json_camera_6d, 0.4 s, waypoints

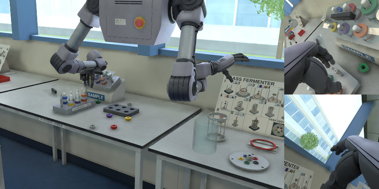R 460 -120 1481, 81 43 40, 50 -86 -8, 96, tips 15 -12 123, 26 105 124, 5 106 125, -16 106 122, -40 102 103. L -338 -62 1972, -3 96 28, 57 24 -78, 45, tips 15 -17 124, 23 -77 125, 5 -77 125, -11 -40 66, -27 -38 59. Base. Camera 1425, 3 -96 -27
{"right": {"position": [0.460, -0.120, 1.481], "rotation": [-0.307, -0.265, 0.914, 0.498, -0.863, -0.083], "gripper": 0.096, "thumb": [0.015, -0.012, 0.123], "index": [0.026, 0.105, 0.124], "middle": [0.005, 0.106, 0.125], "ring": [-0.016, 0.106, 0.122], "little": [-0.040, 0.102, 0.103]}, "left": {"position": [-0.338, -0.062, 1.972], "rotation": [0.820, -0.136, 0.556, 0.572, 0.242, -0.784], "gripper": 0.045, "thumb": [0.015, -0.017, 0.124], "index": [0.023, -0.077, 0.125], "middle": [0.005, -0.077, 0.125], "ring": [-0.011, -0.040, 0.066], "little": [-0.027, -0.038, 0.059]}, "base": [0.000, 0.000, 0.000]}

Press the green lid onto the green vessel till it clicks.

{"right": {"position": [0.461, -0.120, 1.481], "rotation": [-0.308, -0.265, 0.914, 0.498, -0.863, -0.082], "gripper": 0.096, "thumb": [0.015, -0.012, 0.123], "index": [0.026, 0.105, 0.124], "middle": [0.005, 0.106, 0.125], "ring": [-0.016, 0.106, 0.122], "little": [-0.040, 0.102, 0.103]}, "left": {"position": [-0.297, -0.019, 2.038], "rotation": [0.685, -0.184, 0.705, 0.728, 0.204, -0.654], "gripper": 0.046, "thumb": [0.015, -0.016, 0.125], "index": [0.023, -0.077, 0.125], "middle": [0.005, -0.077, 0.125], "ring": [-0.011, -0.040, 0.066], "little": [-0.027, -0.038, 0.060]}, "base": [0.000, 0.001, 0.000]}
